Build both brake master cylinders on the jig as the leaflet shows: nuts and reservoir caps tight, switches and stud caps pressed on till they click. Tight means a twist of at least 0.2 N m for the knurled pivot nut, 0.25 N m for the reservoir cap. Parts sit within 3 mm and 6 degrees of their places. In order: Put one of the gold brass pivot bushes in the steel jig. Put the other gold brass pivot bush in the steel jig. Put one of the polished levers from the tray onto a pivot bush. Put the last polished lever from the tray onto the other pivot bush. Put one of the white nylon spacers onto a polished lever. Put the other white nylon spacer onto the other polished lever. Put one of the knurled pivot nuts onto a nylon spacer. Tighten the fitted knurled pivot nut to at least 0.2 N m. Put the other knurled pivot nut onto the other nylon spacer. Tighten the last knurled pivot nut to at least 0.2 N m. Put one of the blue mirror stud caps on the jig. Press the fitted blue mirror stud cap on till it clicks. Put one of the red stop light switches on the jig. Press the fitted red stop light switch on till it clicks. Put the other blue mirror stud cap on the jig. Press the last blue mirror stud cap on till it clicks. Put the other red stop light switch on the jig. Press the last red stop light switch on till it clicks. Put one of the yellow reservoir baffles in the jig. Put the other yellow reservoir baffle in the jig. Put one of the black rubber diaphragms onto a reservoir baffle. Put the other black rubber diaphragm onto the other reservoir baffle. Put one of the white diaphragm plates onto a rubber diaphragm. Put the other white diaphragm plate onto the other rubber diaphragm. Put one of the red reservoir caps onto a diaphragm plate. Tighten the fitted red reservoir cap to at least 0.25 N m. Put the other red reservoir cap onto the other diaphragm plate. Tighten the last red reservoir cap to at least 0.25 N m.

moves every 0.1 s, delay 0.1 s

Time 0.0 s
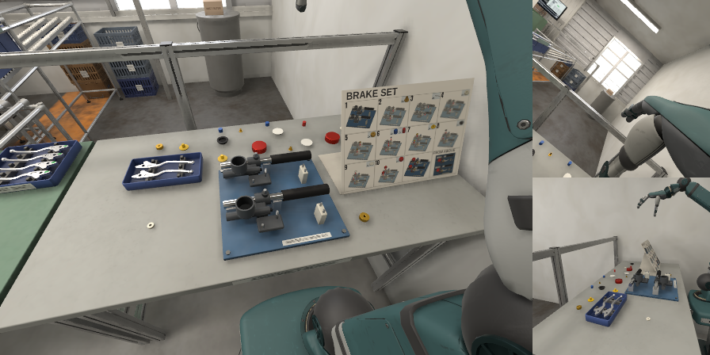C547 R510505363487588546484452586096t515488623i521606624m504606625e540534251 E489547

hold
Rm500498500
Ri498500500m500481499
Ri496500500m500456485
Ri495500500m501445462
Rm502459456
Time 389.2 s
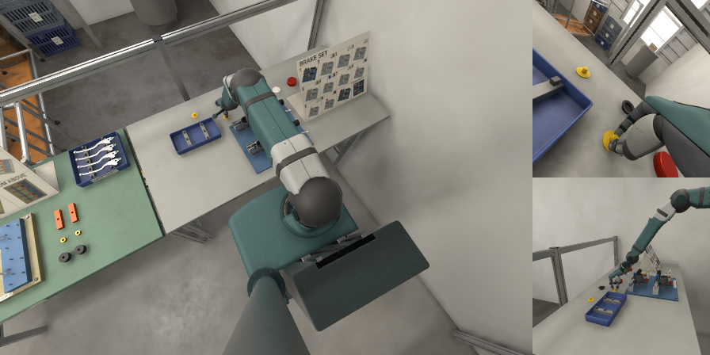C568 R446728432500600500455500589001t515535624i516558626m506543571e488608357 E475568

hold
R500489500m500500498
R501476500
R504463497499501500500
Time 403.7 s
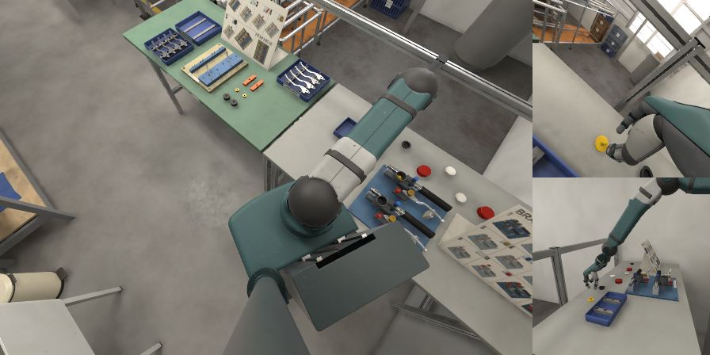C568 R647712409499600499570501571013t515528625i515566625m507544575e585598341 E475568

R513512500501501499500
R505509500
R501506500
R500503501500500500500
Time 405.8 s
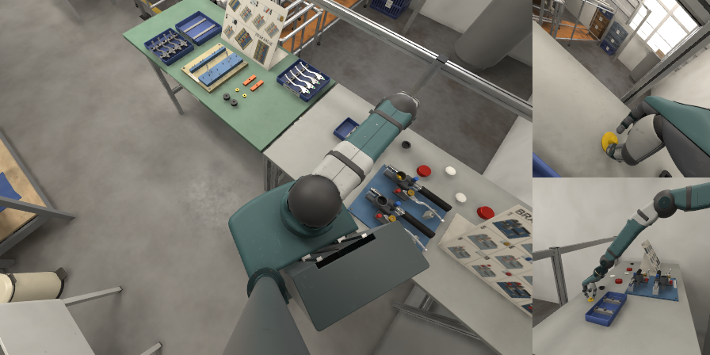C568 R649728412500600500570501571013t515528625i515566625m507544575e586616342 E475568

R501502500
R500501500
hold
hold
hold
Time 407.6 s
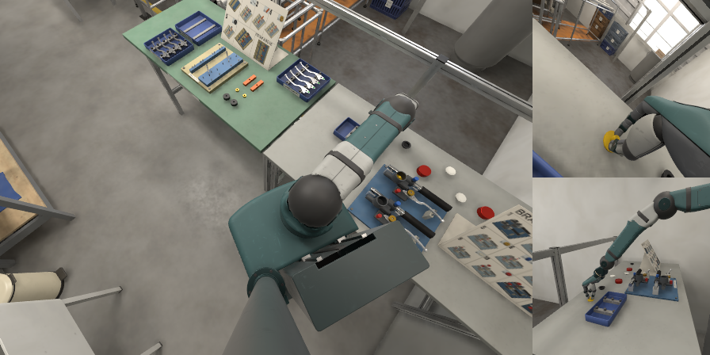C568 R649728412500600500570500571001t515535625i516558626m507544570e586616342 E475568

R500494500
R500483499
R498475489499501501500
R493473472497502503500
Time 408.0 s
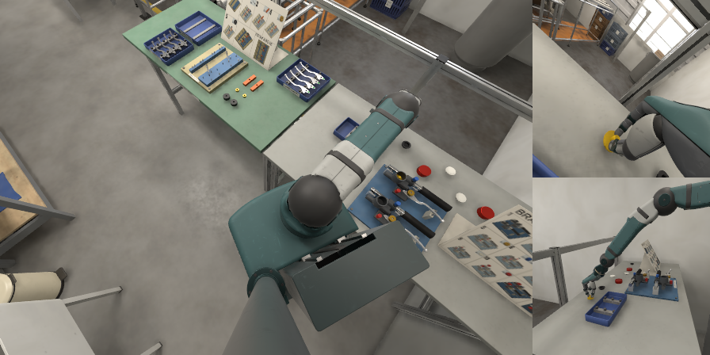C568 R648721408499600499571501571001t515535625i516558626m507544568e586609342 E475568

R490474460497504503500
R489475455497504503500
R489476454497504503500
R489477454497505503500
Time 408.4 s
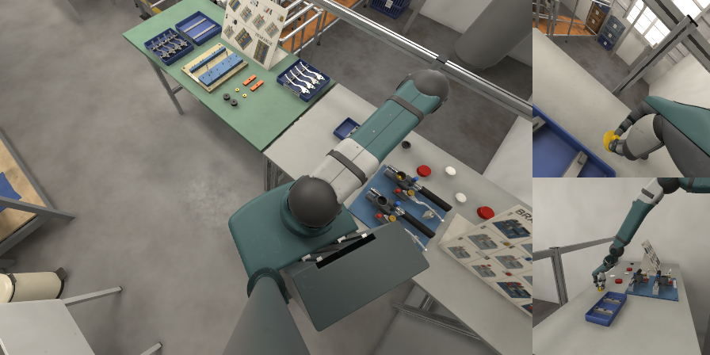C568 R644712392496600496574506567001t515535625i516558626m507544568e587588336 E475568

R489477453497505504500
R490478452497506504500
R491479452497506503500
R492480451498506503500
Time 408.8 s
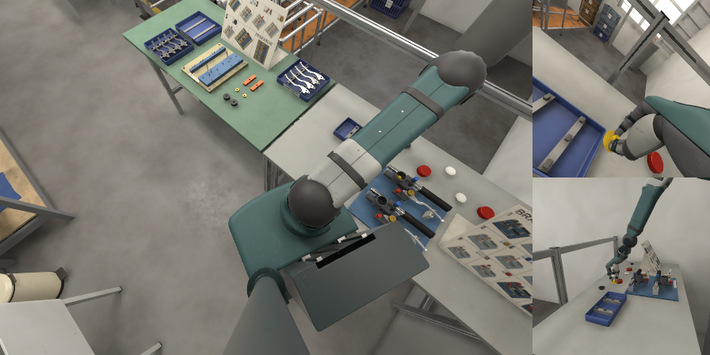C568 R639702373491599494579511560001t515535625i516558626m507544568e586572327 E475568

R493481450498507502500
R492483449498507502500
R490484449499508502500
R488486449499508501500
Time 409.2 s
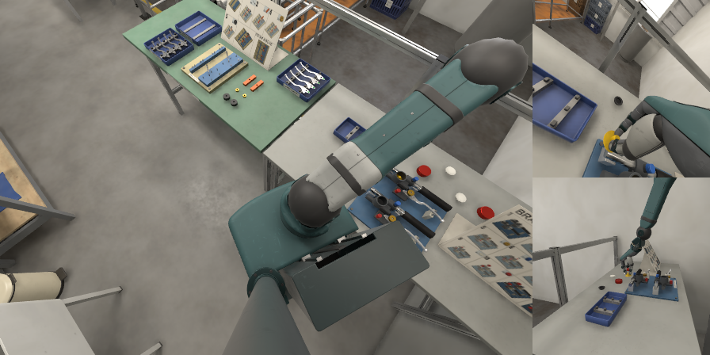C568 R635695352489599494585513551001t515535625i516558626m507544568e584560317 E475568

R485488449500508500500
R482488449500508499500
R481488450500508499500t502505499
R480490451500509498500
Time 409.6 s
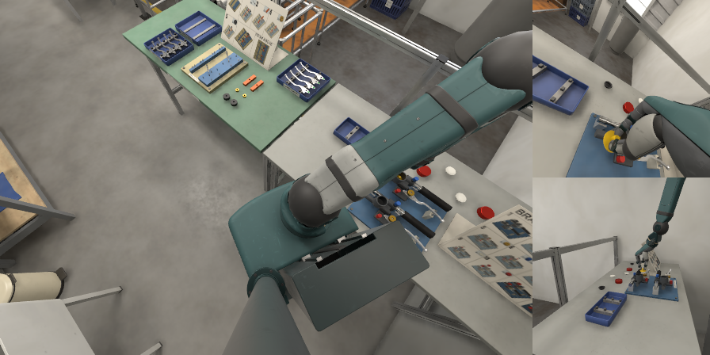C568 R628689332489599496591512541001t515535625i516558626m507544568e581551306 E475568

R480494451501509497500
R480498451501510496500
R481506456501509495500
R485516466501508494500
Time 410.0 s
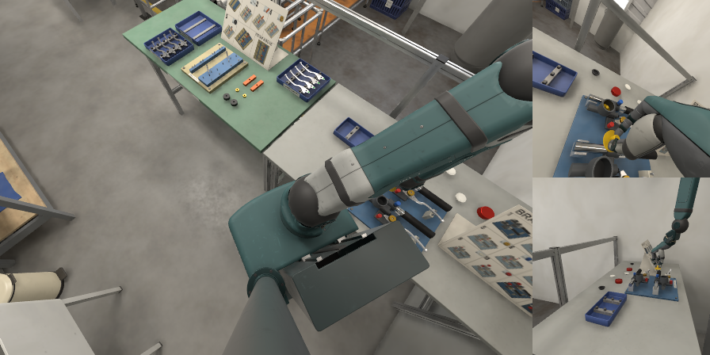C568 R619689313495600499596505528001t516535625i516558626m507544568e581548298 E475568

R490521478501505495500
R496520489500502497500
R499516495
R500510498
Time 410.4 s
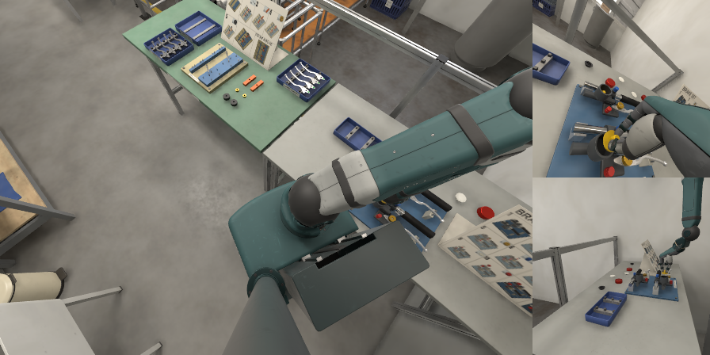C568 R617697307500600500597500524001t516535625i516558626m507544568e589556296 E475568

hold
R500501500
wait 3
R500501500
R500502501
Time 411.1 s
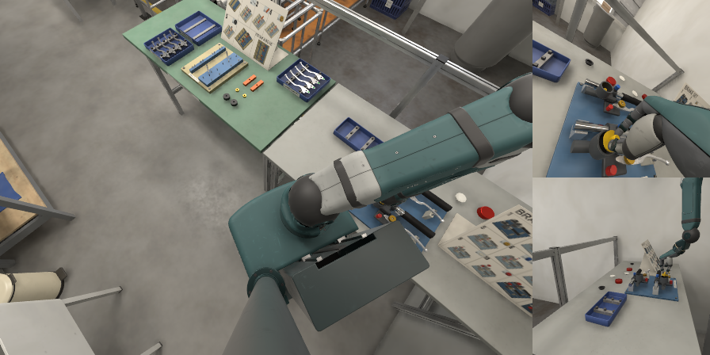C568 R617698307500600500597500524001t516535625i516558626m507544568e590557297 E475568

R500503501t500505498
R500505501
R500505501
R500504500
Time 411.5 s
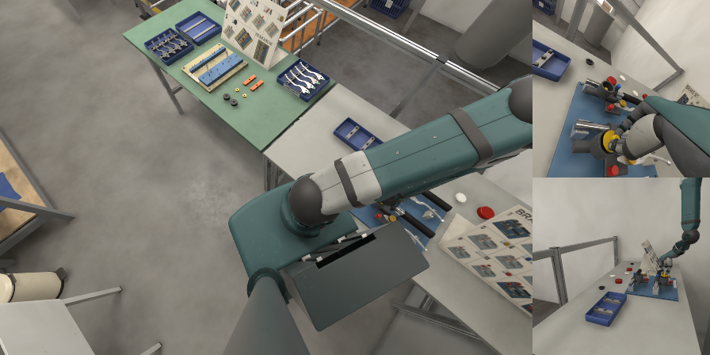C568 R617700307500600500597500524001t516535624i516558626m507544568e591559297 E475568

R499504500
R499504500
R500504500
R500504500
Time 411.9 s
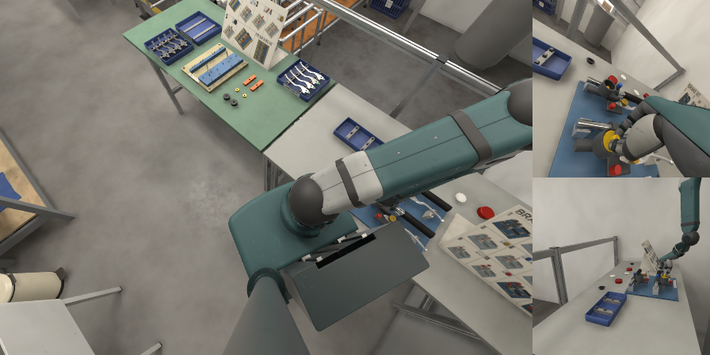C568 R617701307500600500597500524001t516536624i516558626m507544568e593561298 E475568

R500506500
R499507500
R500506500
R500504500
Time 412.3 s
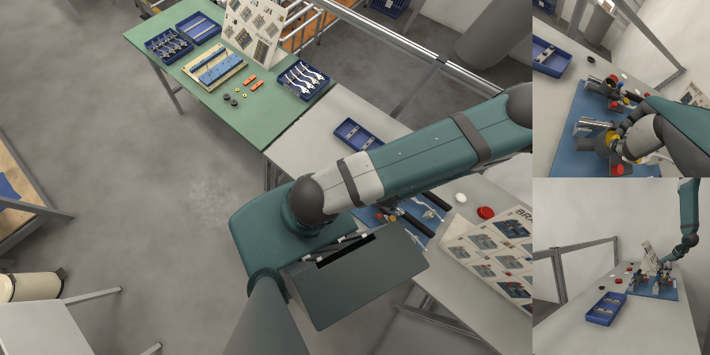C568 R617704307500600500597500524000t515536624i516559626m507544568e594563298 E475568

hold
R499499500
hold
hold
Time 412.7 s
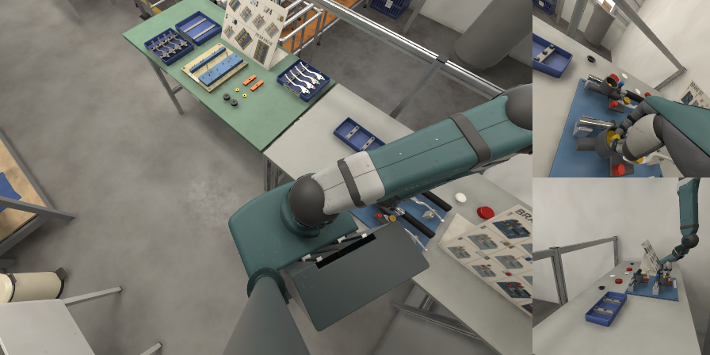C568 R617704307500600500597500524000t515536624i516559626m507544568e594563298 E475568

R500500500
hold
hold
Rt500502500i500497500
Rt500501500i500499500
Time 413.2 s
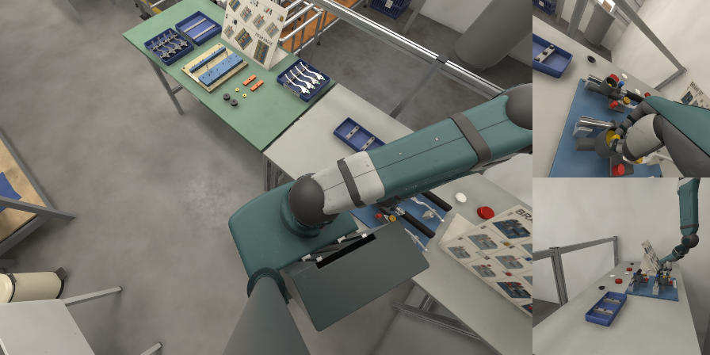C568 R617704307500600500597500524000t515536624i516559626m507544568e594563298 E475568

Rt500498500i500502500
Rt500496500i500504500
Rt500492500i499507499m500500501
R500501501t500490500i499508499m500499503
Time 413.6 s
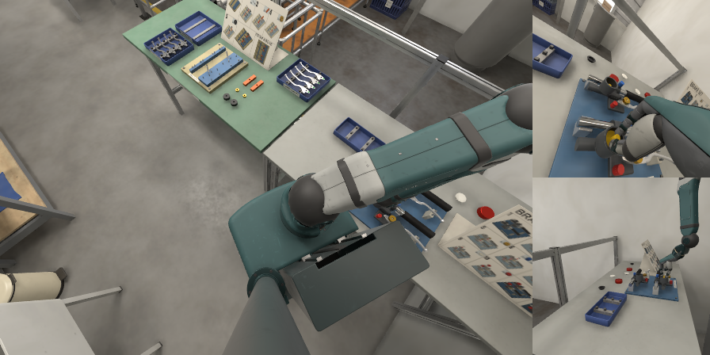C568 R617704307500600500597500524002t515535623i516561625m507544568e594563298 E475568

Rt500489501i499509500m500500505
Rt500488502i499509501m500499503
R499496501t500487503i499510502m499500502
R499485501500500499500t500486503i499510502m499500502
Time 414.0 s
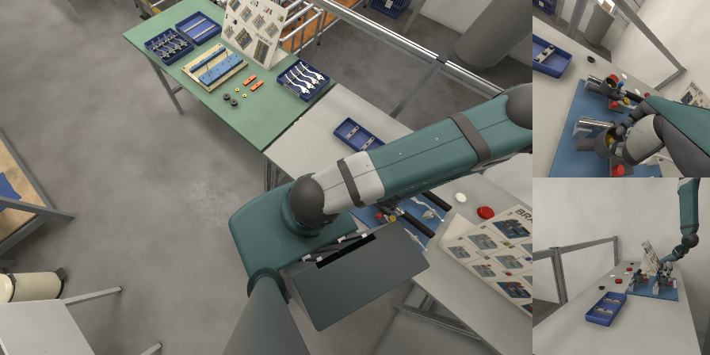C568 R617703307500600500597500524007t515532623i515564624m507543572e593562298 E475568

R503475506501499498500t501474501i500521501
R511469516501496497500i500519499
R520472527501494497500t500490499i500511499
R526482535500493500500t500499500i500502500
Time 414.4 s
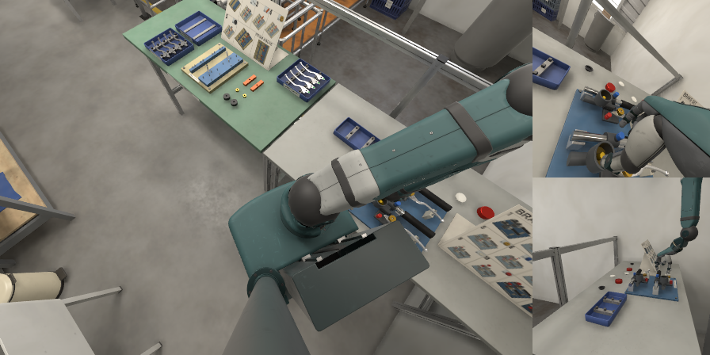C568 R621692314504600501596496528041t516508624i515585625m506543574e585552299 E475568

R530492540499492502500
R532498542499493503500
R532502542499494503500
R533503541499494502500
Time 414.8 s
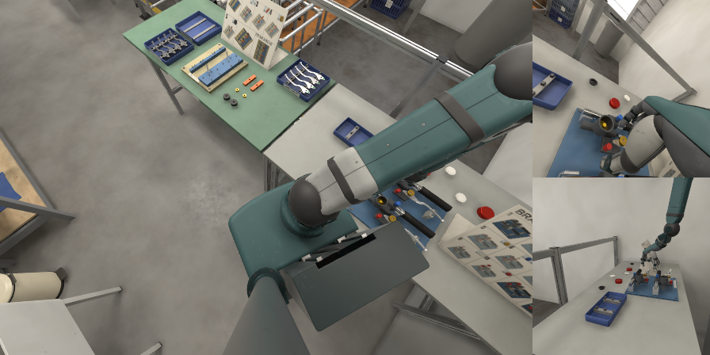C568 R636690332499600499592501539039t516510625i515584625m506543574e584554305 E475568

R534506540500495501500
R535509539500496500500
R535511537501497499500
R535513535501497498500
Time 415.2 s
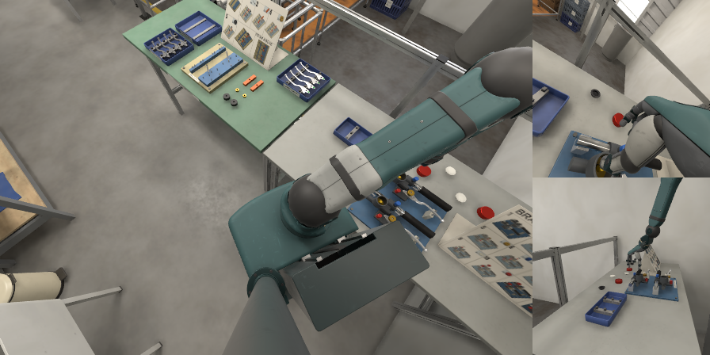C568 R649694346499600499590502544039t516510625i515584625m506543574e589563312 E475568

R534516535501497498500
R533519535501497498500
R531521535501497499500
R528522537500497500500
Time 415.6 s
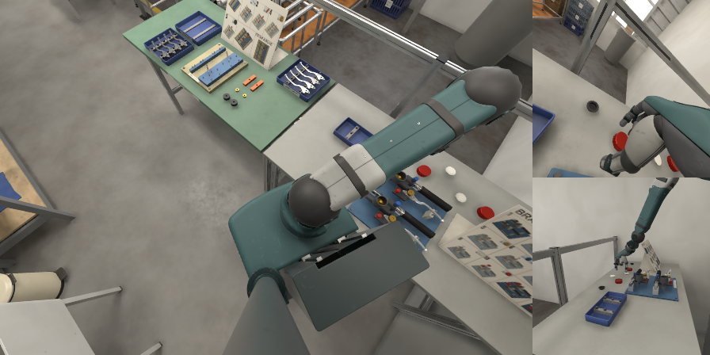C568 R665702363500600500587501549039t516510625i515584625m506543574e594578319 E475568

R527522538500497500500
R526522538500497500500
R523521537500497500500
R520518533500497499500
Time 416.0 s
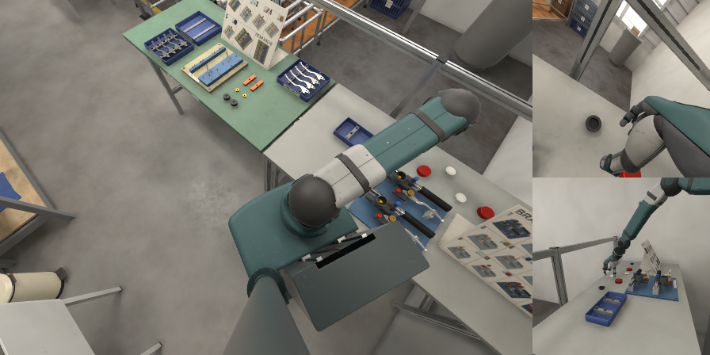C568 R675711379498600499585503553039t516510625i515584625m506543574e597597325 E475568

R515515525501498499500
R508514514502499498500
R503511505
R501508501
